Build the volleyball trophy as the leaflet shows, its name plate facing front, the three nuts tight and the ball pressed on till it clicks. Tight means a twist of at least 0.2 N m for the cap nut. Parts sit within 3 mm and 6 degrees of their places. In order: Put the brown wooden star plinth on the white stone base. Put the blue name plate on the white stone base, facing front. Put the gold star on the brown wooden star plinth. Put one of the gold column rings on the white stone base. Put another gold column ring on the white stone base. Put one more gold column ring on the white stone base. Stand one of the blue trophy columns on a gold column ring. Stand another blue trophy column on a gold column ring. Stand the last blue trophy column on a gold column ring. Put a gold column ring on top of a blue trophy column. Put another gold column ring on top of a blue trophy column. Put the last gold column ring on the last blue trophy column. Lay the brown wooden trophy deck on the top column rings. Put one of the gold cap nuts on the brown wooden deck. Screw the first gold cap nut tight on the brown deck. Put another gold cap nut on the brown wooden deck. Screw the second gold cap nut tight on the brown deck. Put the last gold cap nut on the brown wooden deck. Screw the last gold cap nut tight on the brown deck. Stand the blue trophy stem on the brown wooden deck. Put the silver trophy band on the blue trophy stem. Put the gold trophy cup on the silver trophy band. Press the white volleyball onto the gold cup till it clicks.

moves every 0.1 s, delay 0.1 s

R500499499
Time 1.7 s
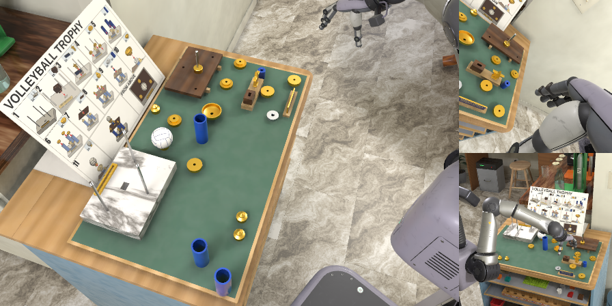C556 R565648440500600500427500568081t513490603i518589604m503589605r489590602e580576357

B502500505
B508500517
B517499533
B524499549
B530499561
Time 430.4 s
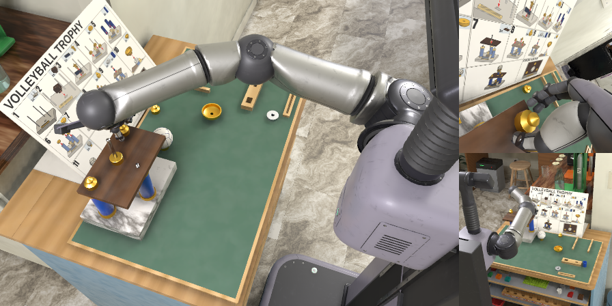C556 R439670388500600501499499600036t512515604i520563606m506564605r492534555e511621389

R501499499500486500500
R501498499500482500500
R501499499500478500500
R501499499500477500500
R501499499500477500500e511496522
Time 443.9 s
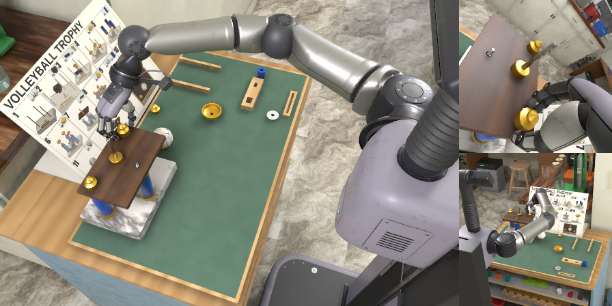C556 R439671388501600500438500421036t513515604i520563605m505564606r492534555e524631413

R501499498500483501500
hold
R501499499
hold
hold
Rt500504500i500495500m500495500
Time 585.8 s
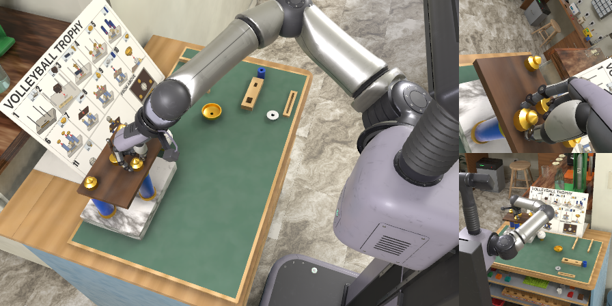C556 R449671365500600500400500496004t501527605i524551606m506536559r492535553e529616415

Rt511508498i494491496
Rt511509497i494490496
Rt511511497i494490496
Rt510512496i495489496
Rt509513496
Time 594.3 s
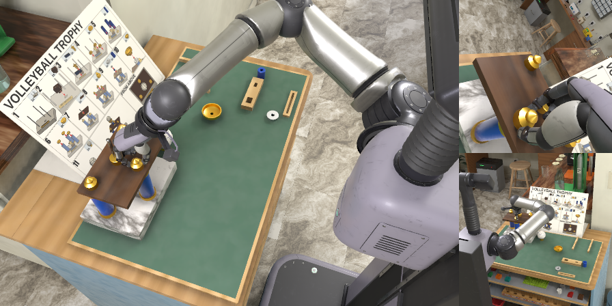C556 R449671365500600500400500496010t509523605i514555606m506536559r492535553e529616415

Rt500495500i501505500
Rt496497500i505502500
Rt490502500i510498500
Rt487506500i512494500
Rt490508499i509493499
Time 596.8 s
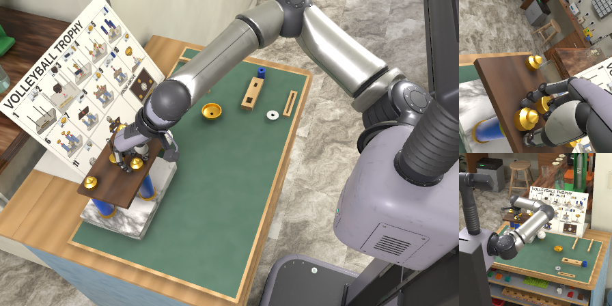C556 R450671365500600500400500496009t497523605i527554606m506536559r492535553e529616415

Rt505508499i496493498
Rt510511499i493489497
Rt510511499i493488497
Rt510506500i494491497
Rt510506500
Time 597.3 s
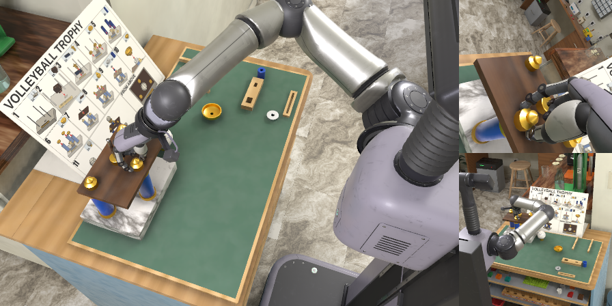C556 R449671365500600500400500496001t499529604i525550605m506536559r492535553e529616415

Ri495491497
hold
hold
Rt508508499i496490497
hold
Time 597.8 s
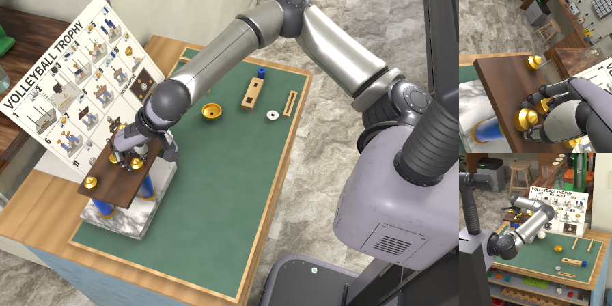C556 R449671365500600500400500496004t502527605i524552606m506536559r492535553e529616415

hold
hold
Rt503508499i498491497
Rt497502500i501498499
Rt494498499i504502499
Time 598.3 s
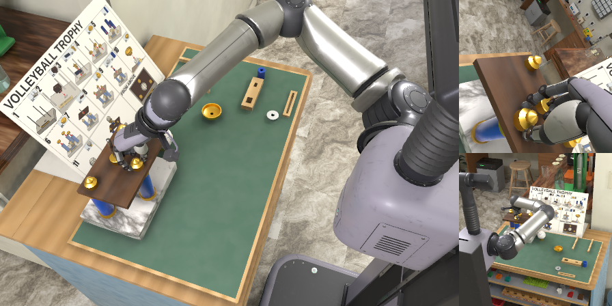C556 R449671365500600500400500496005t501527605i525552606m506536559r492535553e529616415

Rt497496499i502503499
Rt503494499i497506500
Rt510493500i490507500
Rt513494500i487506500
Rt499501500i501499500
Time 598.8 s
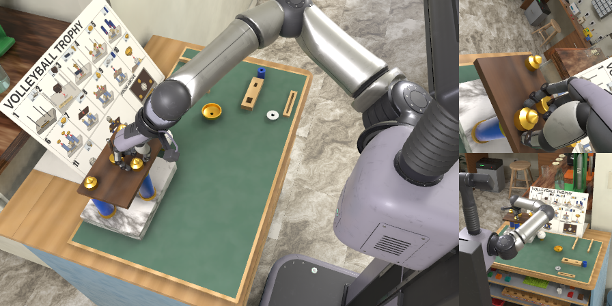C556 R449671365500600500400500496016t507520604i518559605m506536559r492535553e529616415

Rt502500500i499500500m500500502r500500501
Rt505499500i496501500m500500503r500499502
Rr500499502
Rt505507500i495499500
Rt501505500i498497500
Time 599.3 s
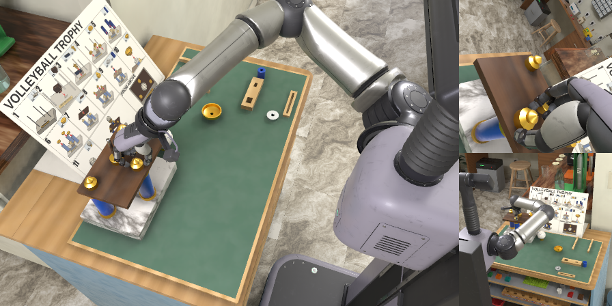C556 R449671365500600500400500496016t512520605i513560605m506536562r492534555e529616415

Rt500505500i499496500
Rt500499500i500495500
Ri500495500
Rt501505499i501497499
Rt501512497i501493498m500500498r500500498
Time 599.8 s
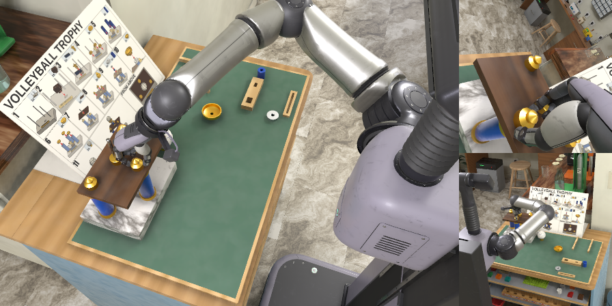C556 R449671365500600500400500496013t512521605i512556605m506536562r492534555e529616415

Rt502517495i502489496m500500497
Ri502488496r500500497
Rm500500497
Rt501515496i502488497m500500497r500500498
Rr500500498
Rm500500497r500500498
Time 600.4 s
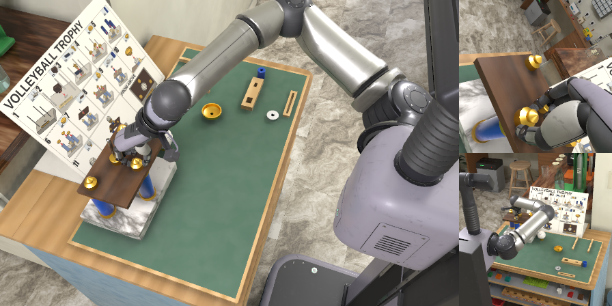C556 R450671365500600500400500496010t513523604i513556605m506536557r492534552e529616415

hold
Rm500500497r500500498
hold
hold
Rm500501499r500501499
hold
hold
Rr500501499
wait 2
Rt501508498i501493498m500500501r500499501
Rt500496500i500504500m500500502r500499502
Rt498495500i501505500r500499503
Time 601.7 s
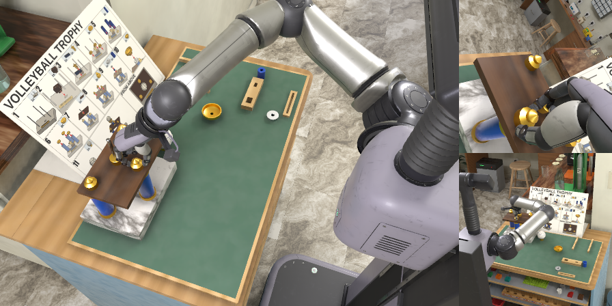C556 R450671365500600500400500496011t513523604i513556605m506537553r492535548e529616415

Rt493498500i506503500m500500502
Rt488502500i511498500m500500502r500500502
Rt486506500i513494500r500500502
Rt491508500i509493500m500500502
Rt500510500i502491499
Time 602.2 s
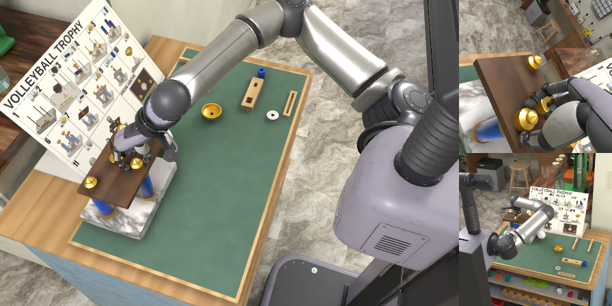C556 R449671365500600500400500496013t501521605i524557605m506537556r492534551e529616415

Rt509514499i494487497r500500501
Rt512515498i491485496
Rt514509499i493489496m500500501
hold
Rt514510498i494489495
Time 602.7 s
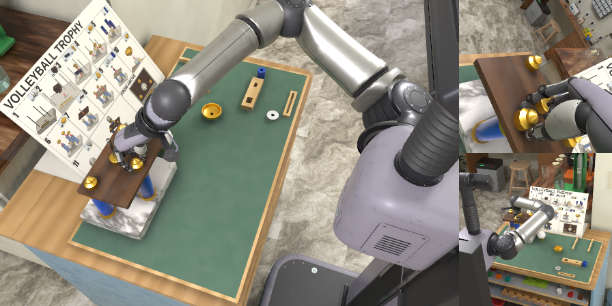C556 R450671365500600500400500496004t501528605i525551605m506537558r492534553e529616415

Rt513511497i493489495
Rt513513496i493488495
Rt512514495i493487495r500500501
Rt511515494
Rt510516494i496486495
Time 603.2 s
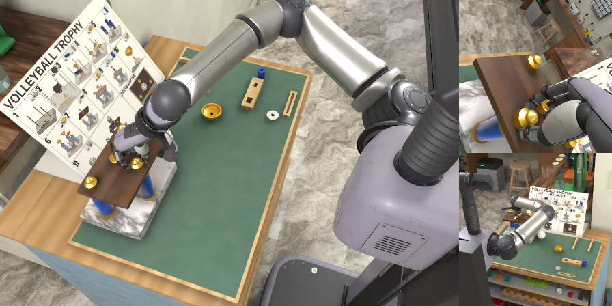C556 R449671365500600500400500496010t509523605i518554605m506537558r492534553e529616415

hold
Rt503500500i498502500
Rt501497500i498505500
Rt500497500i499505500
Rt496498500i504503500
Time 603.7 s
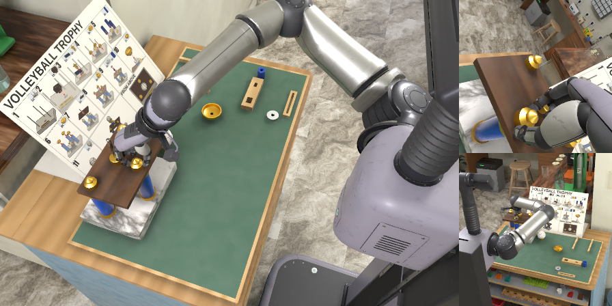C556 R450671365500600500400500496014t514521605i513557605m506537558r492534554e529616415

Rt489501500i510500500
Rt485505500i514495500
Rt487507499i512493499
Rt495509499i505492499
Rt505512499i497489498
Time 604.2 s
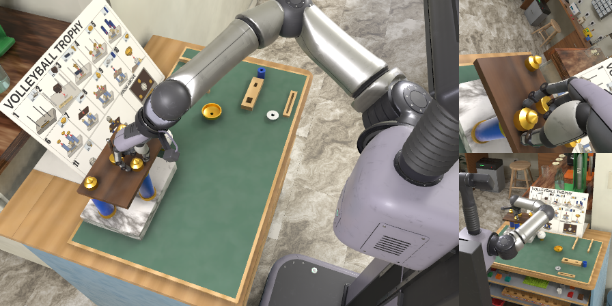C556 R449671365500600500400500496009t498524605i527554605m506537558r492534554e529616415

Rt511515498i492486496
Rt514510499
hold
Ri494489496
Rt512511497i493488495
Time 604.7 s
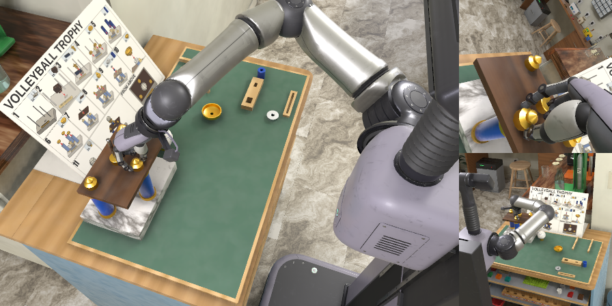C556 R449671365500600500400500496004t502528605i525551605m506537558r492534554e529616415

Rt513512496i493488495
Rt513513495i493488494
Rt513514495i494487495
Rt512516495i495486495
hold
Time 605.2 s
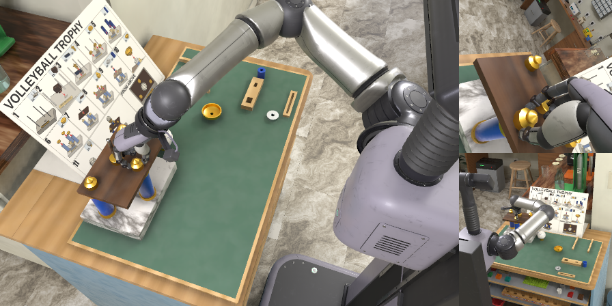C556 R449671365500600500400500496010t509523605i516555605m506537558r492534554e529616415

Rt504501500i497501500
Rt502498499i498503500
Rt501496499i499505500
Rt499498499i502503499
Rt493500500i508501500
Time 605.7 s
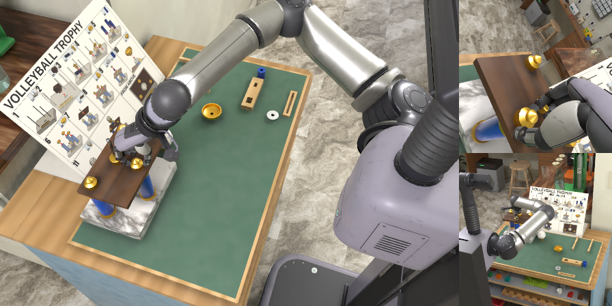C556 R450671365500600500400500496016t513519604i512559605m506537558r492534554e529616415

Rt487504500i513497500
Rt486507500i514494500
Rt491508500i508492500
Rt501511500i500490499
Rt509514499i493486497
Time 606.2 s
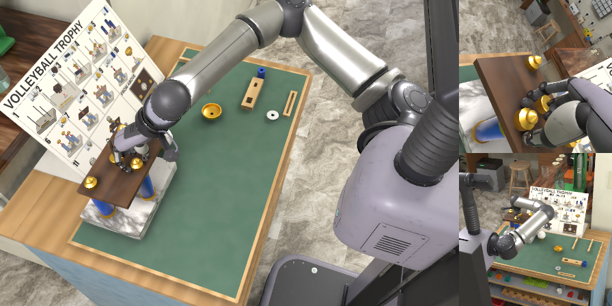C556 R449671365500600500400500496007t498525605i528553605m506537558r492534554e529616415

Rt512515498i492485495
Rt513509499i493488496
Rt513509498
Rt513510498i492488495
Rt513511497
